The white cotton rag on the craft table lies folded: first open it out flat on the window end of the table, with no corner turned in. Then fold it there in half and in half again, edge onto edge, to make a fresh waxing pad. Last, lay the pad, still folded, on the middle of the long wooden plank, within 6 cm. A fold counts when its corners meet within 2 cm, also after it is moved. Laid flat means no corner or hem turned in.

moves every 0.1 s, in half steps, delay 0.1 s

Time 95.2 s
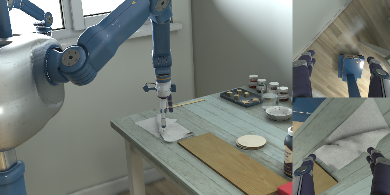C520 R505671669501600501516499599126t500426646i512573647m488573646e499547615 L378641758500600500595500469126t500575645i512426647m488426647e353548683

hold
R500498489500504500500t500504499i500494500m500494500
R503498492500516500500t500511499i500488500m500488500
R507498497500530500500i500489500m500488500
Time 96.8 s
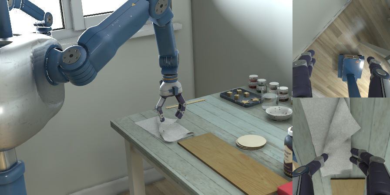C520 R511674676498600501591501541052t500459646i512530647m488527647e497551623 L378641758500600500595500469126t500575645i512426647m488426647e353548683

R505512496500546500500t500512500i500489500m500494500
R505512496500546500500t500512500m500494500
R505512496498542501500t500513500
R502510495498538501500t500502499i500497499m500498499
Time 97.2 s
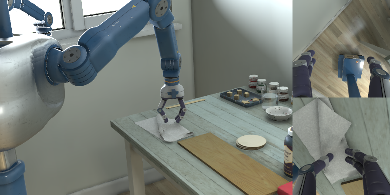C520 R512677677497600501600503508026t500474646i512516647m488517647e497554625 L378641758500600500595500469126t500575645i512426647m488426647e353548683

R502510495500524500500t500504498i500495498m500495498
R505512496500510500500t500502499i500499499m500499499
R504512494t500506499i500497499m500497499
R501512493t500508498i500496499m500496499
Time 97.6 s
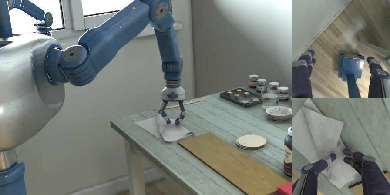C520 R513680678496600501599504489015t500480644i512512646m488513646e497556627 L378641758500600500595500469126t500575645i512426647m488426647e353548683

R502512495t500509497i500494498m500494498
R501512493i500495498
R500506491t500504499i500496499m500496499
Rm500498500
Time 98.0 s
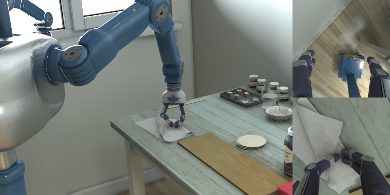C520 R513684678496600501599504489002t500489642i512508644m488508644e497559629 L378641758500600500595500469126t500575645i512426647m488426647e353548683

Rt500500501i500500501m500500501
Rt500498502i500501501m500501501
R499498492t500496502i500503502m500503502
R482500495500502496500t500484506i500517506m500517506
R463500496t500457507i500545507m500545507
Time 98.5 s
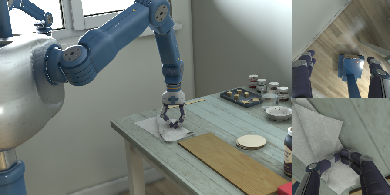C520 R513684679497600501599504489002t500488644i512507645m488507645e497559629 L378641758500600500595500469126t500575645i512426647m488426647e353548683

R455502496498500496500t500444503i500553504m500553504
R455508496t500444497i500555499m500556499
R456514495t500449490i500548491m500558491
R458514494t500453484i500524493m500560485
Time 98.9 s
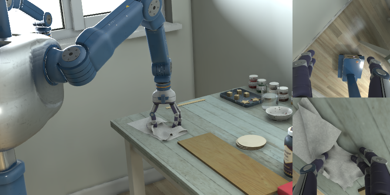C520 R504682680500600501599500490074t500456652i512562650m488533652e491555633 L377641758500600500595500469126t500575645i512426647m488426647e353548683

R473516492t500450482i500506498m500566480
R485514491t500449480i500497501m500572474
R485506491t500449480m500575470
R482496493501502502500t500454479m500570467
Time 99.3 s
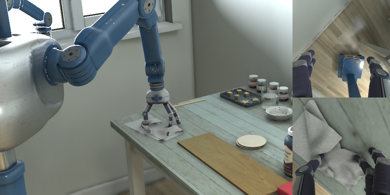C520 R498682680501600501599499490094t500447650i512575646m488543653e487553636 L377641758500600500595500469126t500575645i512426647m488426647e353548683

R486470493m500555467
R490444491500500500500t500462482
R493442490t500463483
R499452492t500462482m500552468
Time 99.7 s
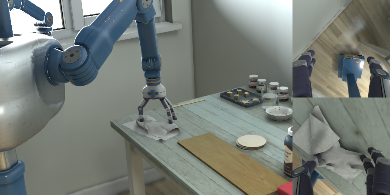C520 R495675680501600501599499489109t500440647i512574646m488559653e484548635 L378641758500600500595500469126t500575645i512426647m488426647e353548683

R503474492t500462483
Rt500463484m500551469
R502500495499500498500m500550469
Rt500464485m500550470
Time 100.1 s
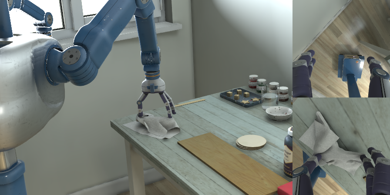C520 R495671680500600501599500489109t500440647i512574646m488559653e484544631 L378641758500600500595500469126t500575645i512426647m488426647e353548683

Rt500465486m500549470
Rt500466486m500548471
R503498492t500467487m500547472
R508500494t500467488m500546472
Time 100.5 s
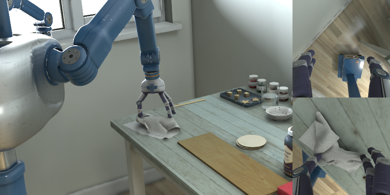C520 R495671680501600501599499490108t500441646i512574646m488560653e483544632 L378641758500600500595500469126t500575645i512426647m488426647e353548683

R520506502t500468489m500544473
R535512511t500469489m500542474
R546516515t500469489m500541475
R549518518t500469490m500540476
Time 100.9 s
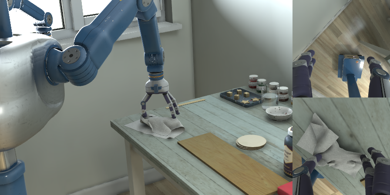C520 R500673683501600500599499490108t500441647i512574646m488559653e485547632 L378641758500600500595500469126t500575645i512426647m488426647e353548683

R546516515t500470491m500538477
R538512512m500539478
R519504503t500490497m500515491
Rt500508505m500488508
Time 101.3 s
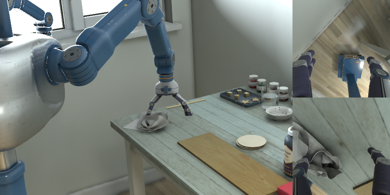C520 R509677687501600500599499490126t500414639i512574646m488592635e489553635 L378641758500600500595500469126t500575645i512426647m488426647e353548683

R501496493t500512506m500483511
Rm500486509
hold
Rt500509501i500491500m500487502
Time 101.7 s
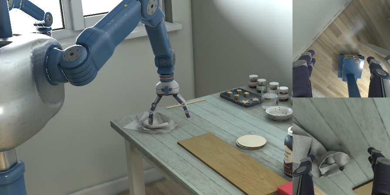C520 R509677687501600501599499490126t500425645i512574646m488576645e489554635 L378641758500600500595500469126t500575645i512426647m488426647e353548683

Rt500512501i500487500m500486501
Rt500512500i500488500m500488500
Rt500509500i500489500m500489500
Rt500506500i500488500m500489500
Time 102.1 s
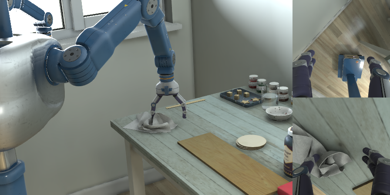C520 R509677687501600501599499490108t500436646i512561647m488562647e489554635 L378641758500600500595500469126t500575645i512426647m488426647e353548683

Rt500505500i500488500m500488500
Rt500506500i500489500m500489500
Rt500507500i500495500m500496500
Rt500508500i500496500m500496500
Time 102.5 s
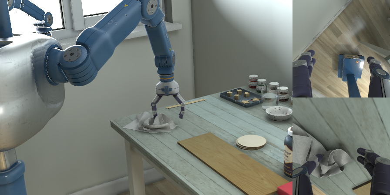C520 R509677687501600501599499490085t500445646i512547647m488547647e489554635 L378641758500600500595500469126t500575645i512426647m488426647e353548683

Rt500509500m500497500
Rt500499500i500497500
Rt500497500i500499500m500499500
Rt500503500
Rt500504500i500498500m500497500
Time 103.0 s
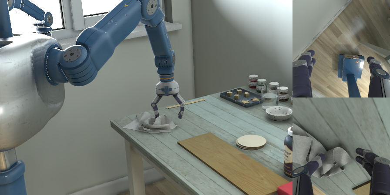C520 R509677687501600501599499490078t500449646i512544647m488544647e489554635 L378641758500600500595500469126t500575645i512426647m488426647e353548683

Rt500502500i500501500m500499500
Rt500502500i500498500m500498500
Rt500500499i500501500m500501500
Rt500502500i500498500m500498500
Ri500501500m500501500
hold
Rt500501500
hold
R501494493
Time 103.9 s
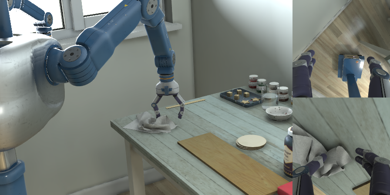C520 R509677687501600501599499490072t500455646i512544647m488543647e489554635 L378641758500600500595500469126t500575645i512426647m488426647e353548683

R501484493
R499474494
R499468494
R501468493
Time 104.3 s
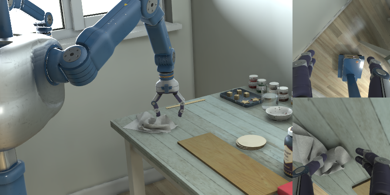C520 R509674687501600501599499490071t500455646i512544647m488544647e489552634 L378641758500600500595500469126t500575645i512426647m488426647e353548683

R501466493
R501468493
R501468493
R501472493
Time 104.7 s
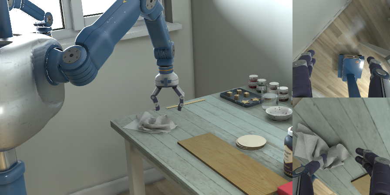C520 R509667687501600501599499490071t500455646i512544647m488544647e488548631 L378641758500600500595500469126t500575645i512426647m488426647e353548683

hold
R501494493
hold
hold
R491498493500482500500t500508500i500492500m500492500
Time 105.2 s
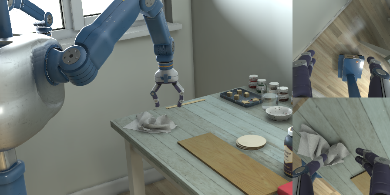C520 R509664687501600501599499490071t500455646i512544647m488544647e488546629 L378641758500600500595500469126t500575645i512426647m488426647e353548683

R482500493500462500500t500511500i500488500m500488500
R473500494499446498500t500512500i500488500m500488500
R469502494499436498500t500502500i500498500m500498500
R467502495499432498500t500506499i500496499m500496499
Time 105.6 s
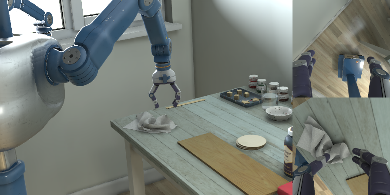C520 R506665687501600501600499509056t500463646i512536647m488536647e486545630 L378641758500600500595500469126t500575645i512426647m488426647e353548683

R469502494500430500500t500502500i500498500m500498500
R468502492498430501500t500506499i500495499m500495499
R468502492497430499500t500502500i500497500m500497500
R467502495499430498500t500504499
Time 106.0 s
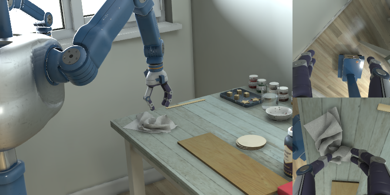C520 R499665687501600501582499557046t500468646i512531646m488531646e481543633 L378641758500600500595500469126t500575645i512426647m488426647e353548683

R466502497500430500500t500499500
R465502495500428500500t500499500
R467502495500428500500
R469502494498430501500
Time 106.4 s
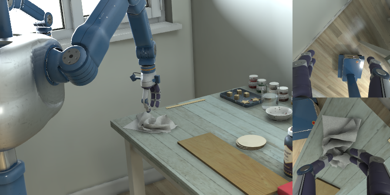C520 R491666687501600501536499593041t500470645i512529646m488529646e475542636 L378641758500600500595500469126t500575645i512426647m488426647e353548683

R470502496500432500500
R468504496500428500500
R467502495499428498500
R467502495499430498500
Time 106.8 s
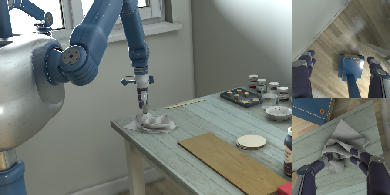C520 R484667687501600501484499599042t500470645i512529646m488529646e469540639 L378641758500600500595500469126t500575645i512426647m488426647e353548683

R466504497500430500500
R466508497498428501500
R468510496498428501500
R471514498500428500500
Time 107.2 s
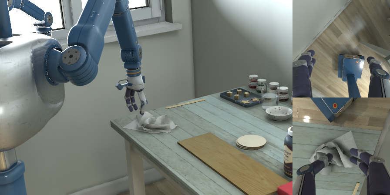C520 R477668687501600501442500581042t500470645i512529646m488529646e461540642 L378641758500600500595500469126t500575645i512426647m488426647e353548683

R472518497500428500500
R477522497500430500500
R481526497500428500500
R484528498500428500500
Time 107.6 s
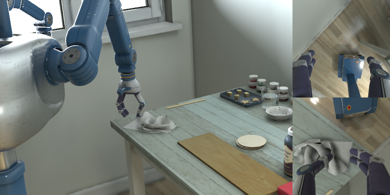C520 R471672687502600501409501541042t500470645i512529646m488529646e455542646 L378641758500600500595500469126t500575645i512426647m488426647e353548683

R485530496498432501500
R486532497500448500500
R488532497500464500500
R490528498500480500500
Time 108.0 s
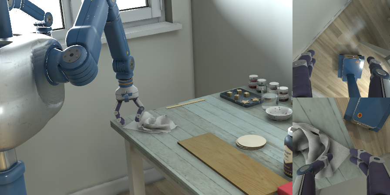C520 R468680687501600501401501488042t500470645i512529646m488529646e453547650 L378641758500600500595500469126t500575645i512426647m488426647e353548683

R493524499
hold
R498508496m500501501
R498508496
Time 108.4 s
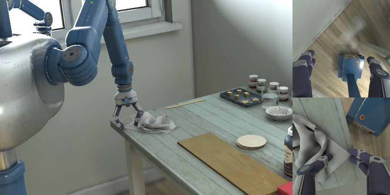C520 R467684687501600501402501479041t500470645i512528646m488528646e453551652 L378641758500600500595500469126t500575645i512426647m488426647e353548683

Ri500502501m500502501
Rt500504500i500497501m500497501
R501508497
R504506498m500496501
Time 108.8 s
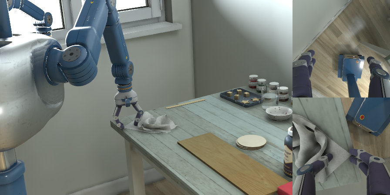C520 R467684687501600501402501479039t500471645i512528646m488528646e453551652 L378641758500600500595500469126t500575645i512426647m488426647e353548683

R508506499t500504500i500496500
R509508500t500504500i500495500m500495500
R508508499t500504500m500495500
R508506499t500504500i500501500m500500501
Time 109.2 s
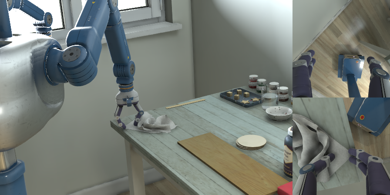C520 R468684688500600501402501479032t500476645i512525646m488527646e455551651 L378641758500600500595500469126t500575645i512426647m488426647e353548683

R508506499m500501500
R509506500t500503500
R508506499t500503500
R508506499t500503501i500501501m500500501
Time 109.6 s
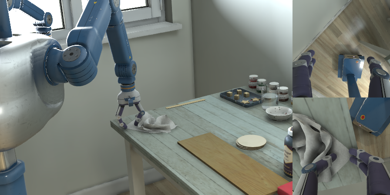C520 R470684688501600501402501479030t500481645i512527646m488529646e457551651 L378641758500600500595500469126t500575645i512426647m488426647e353548683

R508506499t500503501
R508506499t500503501
R506508499t500504500m500499500
R506508499t500505500i500499500
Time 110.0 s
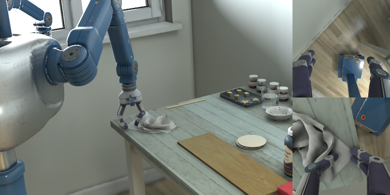C520 R471684688500600501402501479028t500485645i512529647m488531647e458551651 L378641758500600500595500469126t500575645i512426647m488426647e353548683

Rt500505500i500499500m500499500
Rt500504500i500499500
Rt500504500i500499500
Rt500504500
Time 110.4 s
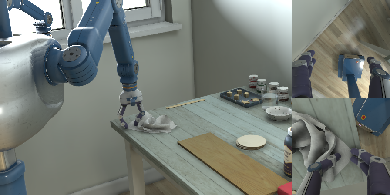C520 R472684688500600500402501479023t500491645i512531647m488531647e459551651 L378641758500600500595500469126t500575645i512426647m488426647e353548683

Rt500504500
R501504497t500504500i500499500
R504490498t500504500
R506470498t500504500
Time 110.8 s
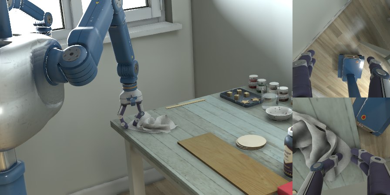C520 R472684688501600500402501479019t500496645i512531647m488531647e459551651 L378641758500600500595500469126t500575645i512426647m488426647e353548683

R506452498t500502499i500497499m500497499
R506444498t500505497i500493499m500493499
R506448498t500501501i500496500m500495500
R506456499i500496501m500496501
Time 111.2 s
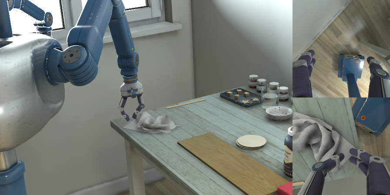C520 R473674689501600501402501479010t500500643i512527646m488527646e459545647 L378641758500600500595500469126t500575645i512426647m488426647e353548683

R504476498i500497501m500496501
R501492497t500497500i500496500m500495500
Rt500496500i500495500m500494500
Ri500495500m500494500
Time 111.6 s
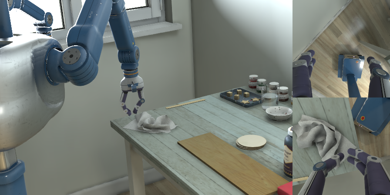C520 R474670689501600501402501480007t500498645i512523647m488522647e459541644 L378641758500600500595500469126t500575645i512426647m488426647e353548683

Ri500495500m500494500
Ri500495500m500494500
Ri500495500m500494500
R497498499i500495500m500494500
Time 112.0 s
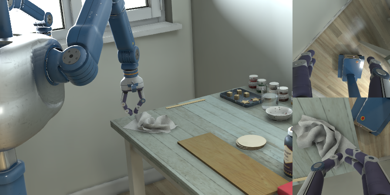C520 R474670689501600501402501480004t500495646i512517647m488515647e459541644 L378641758500600500595500469126t500575645i512426647m488426647e353548683

Ri500495500m500494500
Ri500495500m500494500
Ri500495500m500494500
Ri500495500
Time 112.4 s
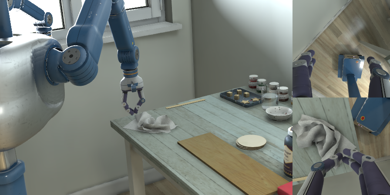C520 R474670689501600500402501480000t500495646i512512647m488509647e458541644 L378641758500600500595500469126t500575645i512426647m488426647e353548683

R491502495t500485500i500507500m500511499
R479508492t500480500i500519500m500517499
R470522491t500478500i500519500m500522500
R471540493m500515500
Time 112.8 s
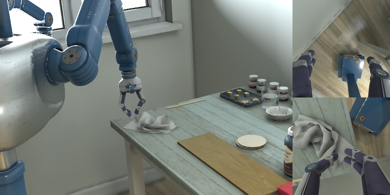C520 R471671688501600500402501480021t500480646i512520647m488517646e456541645 L378641758500600500595500469126t500575645i512426647m488426647e353548683

R478550494
R487546495
R492538497
R494528496
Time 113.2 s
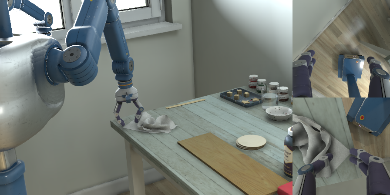C520 R468681688501600500402501480041t500470646i512529647m488529647e453548650 L378641758500600500595500469126t500575645i512426647m488426647e353548683

R497516497
hold
R498506496
hold
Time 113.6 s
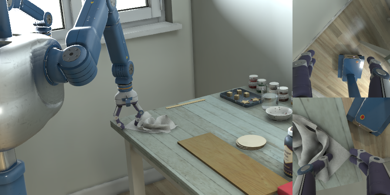C520 R467684688501600501402501480041t500470646i512528646m488528646e454551652 L378641758500600500595500469126t500575645i512426647m488426647e353548683

Rm500501501
Rt500506500i500496501m500496501
R504504498
R506504499t500506500i500495500m500495500
R508504499t500506500i500495500m500494500
